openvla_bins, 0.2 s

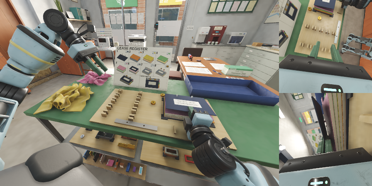R 234 77 427, 20 -46 86, -2 88 47, 2. L -167 -100 416, 60 72 35, -19 55 -81, 36. Base. Head 32 35. Camera 378, 0 -82 -57

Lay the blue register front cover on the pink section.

128 128 128 128 128 128 47 128 128 128 128 128 128 84 128 128 128 128 128
